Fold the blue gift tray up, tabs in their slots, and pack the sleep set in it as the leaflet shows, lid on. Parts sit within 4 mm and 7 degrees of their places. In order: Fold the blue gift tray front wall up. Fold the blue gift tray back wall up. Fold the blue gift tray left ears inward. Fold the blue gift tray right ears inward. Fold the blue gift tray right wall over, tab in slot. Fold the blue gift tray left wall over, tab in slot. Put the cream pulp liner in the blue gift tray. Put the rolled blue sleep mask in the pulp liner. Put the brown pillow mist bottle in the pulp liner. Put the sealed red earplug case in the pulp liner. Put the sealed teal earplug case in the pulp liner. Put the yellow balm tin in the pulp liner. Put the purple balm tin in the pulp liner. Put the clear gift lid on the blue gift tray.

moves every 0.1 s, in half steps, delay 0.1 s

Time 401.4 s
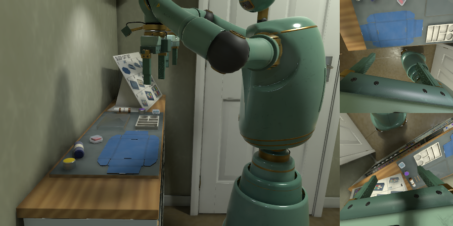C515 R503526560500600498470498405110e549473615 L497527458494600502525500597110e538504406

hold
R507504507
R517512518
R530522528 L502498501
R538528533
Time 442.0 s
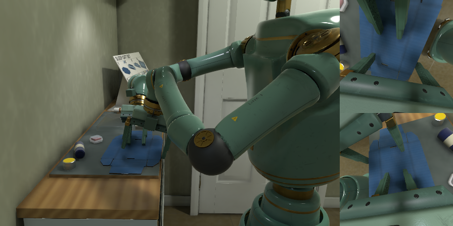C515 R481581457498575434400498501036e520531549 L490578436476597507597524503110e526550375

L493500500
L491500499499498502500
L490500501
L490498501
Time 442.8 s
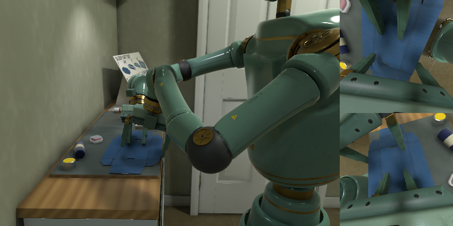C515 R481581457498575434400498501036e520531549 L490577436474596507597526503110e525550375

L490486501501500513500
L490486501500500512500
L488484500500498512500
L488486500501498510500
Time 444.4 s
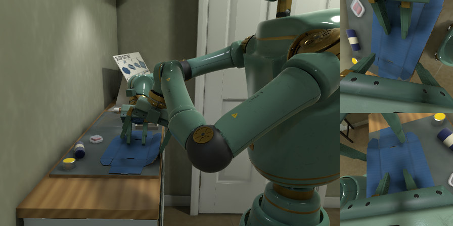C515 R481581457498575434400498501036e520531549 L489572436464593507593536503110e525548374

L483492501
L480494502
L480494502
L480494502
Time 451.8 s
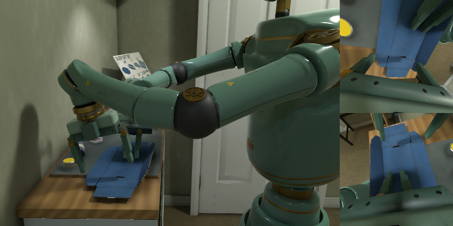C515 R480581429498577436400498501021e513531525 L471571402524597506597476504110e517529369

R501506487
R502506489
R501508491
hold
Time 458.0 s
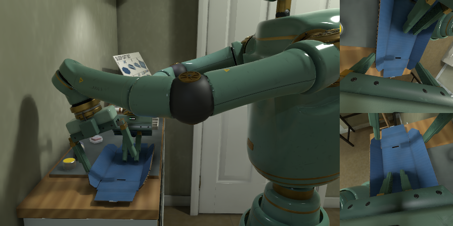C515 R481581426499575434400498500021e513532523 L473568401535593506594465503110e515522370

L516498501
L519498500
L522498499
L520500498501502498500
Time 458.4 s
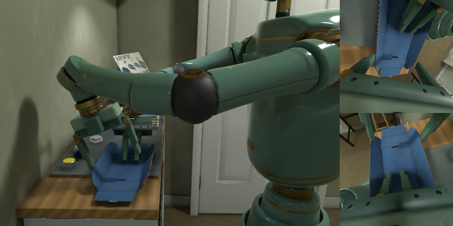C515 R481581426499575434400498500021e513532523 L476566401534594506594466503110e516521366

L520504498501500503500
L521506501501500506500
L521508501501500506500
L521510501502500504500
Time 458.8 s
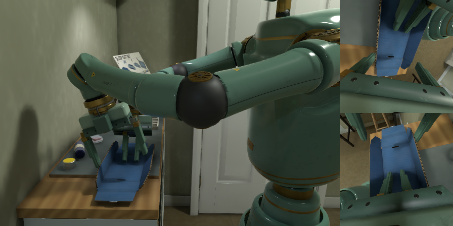C515 R481581426499575434400498500021e513532523 L480566401530595506595470503110e519522361

L519510500501502503500
L516512501500502500500
L512510503
L510510504
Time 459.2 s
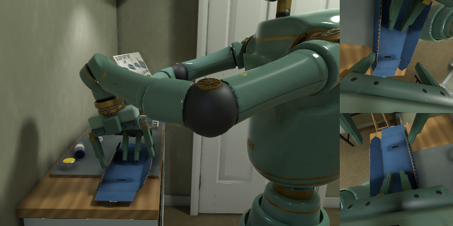C515 R481581426499575434400498500021e513532523 L484567401525597506597475503110e522524357

L506508502
L506508499
hold
hold
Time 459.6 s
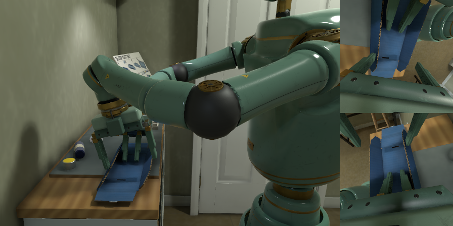C515 R481581426499575434400498500021e513532523 L485568402525597506597474503110e522525356

hold
hold
hold
L500512500499500509500
L500518500499500521500
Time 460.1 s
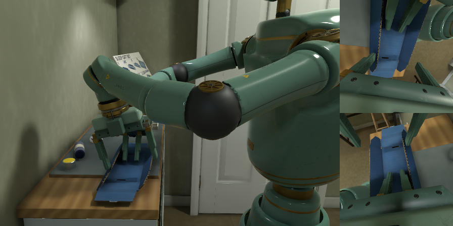C515 R481581426499575434400498500021e513532523 L485568402524597506597476503110e522525356

L498520499501500524500
L497518498502500523500
L494514498500500519500
L488512500500500512500
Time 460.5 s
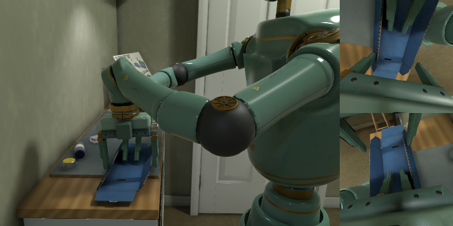C515 R481581426499575434400498500021e513532523 L485572402505600507600495503110e527530351

L483508501501500506500
L481508500
L478506501
L478508501
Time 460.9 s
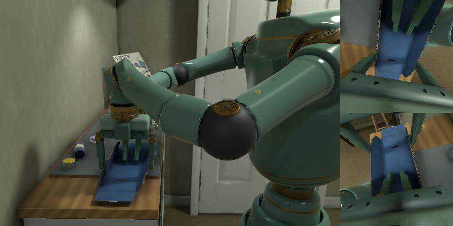C515 R481581426499575434400498500021e513532522 L483572402501600507600499503110e528532351

L484508499
L488506500
L491504499
hold
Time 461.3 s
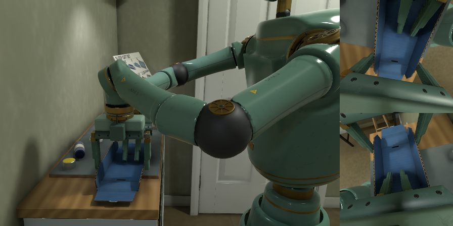C515 R481581426499575434400498500021e513532523 L480573402501600507600499503110e526532353

hold
hold
R497526501
R497520501504502500490
R496516500
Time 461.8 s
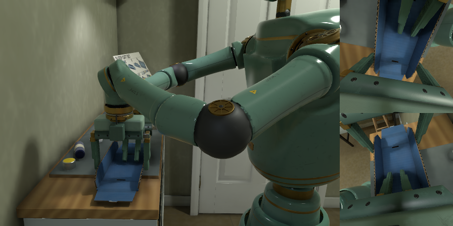C515 R481581426499575434400498500019e513532523 L480573402501600507600499503110e526532353

R494514501504502500487
R490512501506504499500
R487514501506508499500
hold
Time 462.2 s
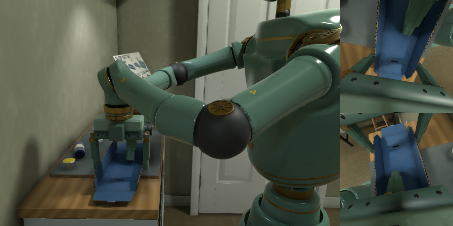C515 R480581426498577436400499502000e512531522 L480573402501600507600499503110e526532353

hold
R493514503
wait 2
R496508502504502500500
R498500503
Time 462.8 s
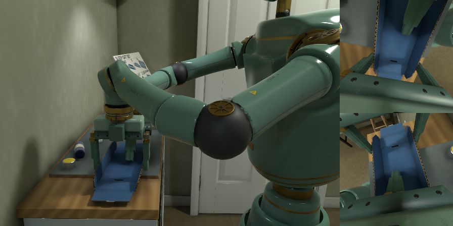C515 R480581426497577436400499503000e512531522 L480573402500600507600499503110e526532353

R498494503
R496490502
R491492499
R487498499
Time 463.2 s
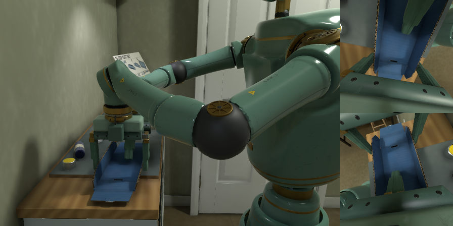C515 R479579426497578438400499504000e512530522 L479573402501600507600499503110e526532353

R488502500
R494506501
R500506500
hold
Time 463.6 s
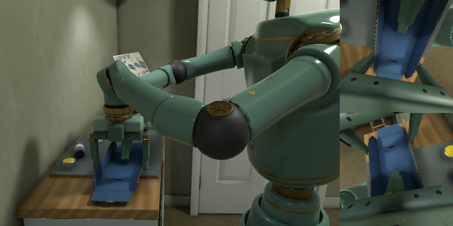C515 R477580426497578438400499504000e512529521 L479573402501600507600499503110e526532353

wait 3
R502500501
hold
hold
R500502500
R500506500
R502512501
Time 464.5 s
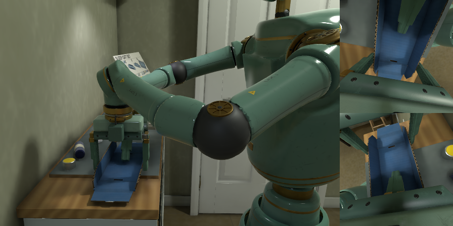C515 R477581426497578438400499504000e512530521 L479573402501600507600499503110e526532353

R502516501
R502518501
R502520501
hold
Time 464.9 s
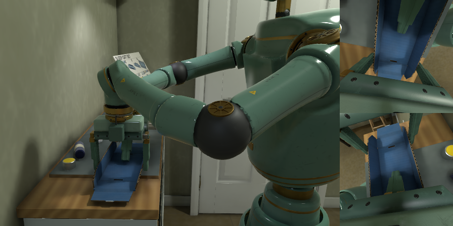C515 R477581426496577437400498504000e512530521 L480573402501600507600499503110e526532353

hold
R502522501
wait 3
L497496498500500500495
L494492498499500502490
L494492498499500502490
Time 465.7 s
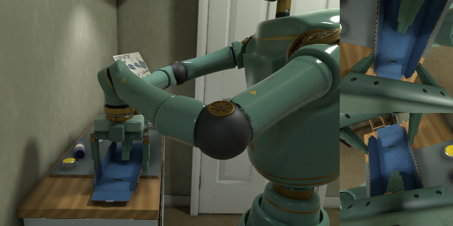C515 R477581426496577436400498504000e512531521 L480573402500600507600499503105e526532353

L494492498
L497494498500500500490
L497496498
L498496499500500500490
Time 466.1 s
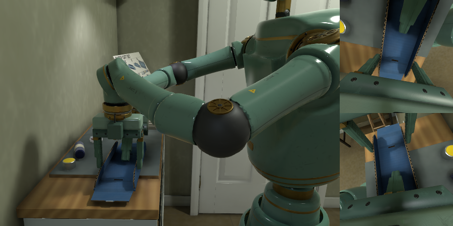C515 R477581426496577436400498504000e512531521 L479572402500600506600500503087e526531353

L497496498500500500490
L497498498500500500487
L497500498
L498502499500500500490
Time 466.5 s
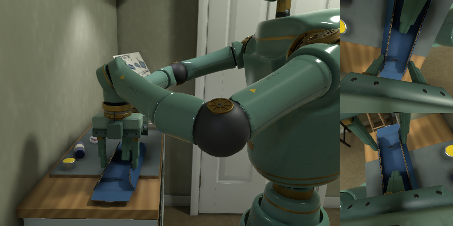C515 R477581426496577436400498504000e512531521 L478572402499600507600500503066e526531353

L500506500
L500508500498500499493
L500510500
L500510500
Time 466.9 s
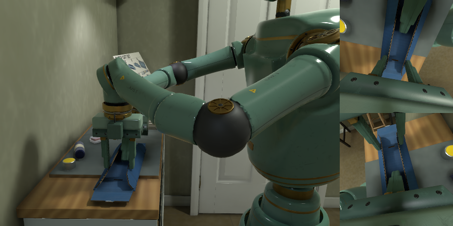C515 R477581426496577436400498504000e512531521 L479572402499600506600500503050e526531353

L500512500
hold
hold
hold
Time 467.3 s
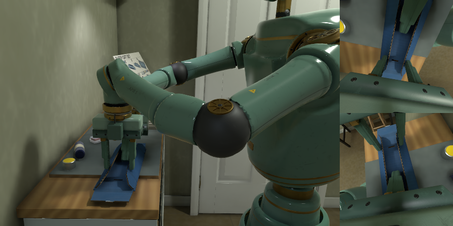C515 R477581426496577436400498504000e512531521 L479572402499600506600500503050e526531354

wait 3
L498510499
L498512499
L498514499
L500514500
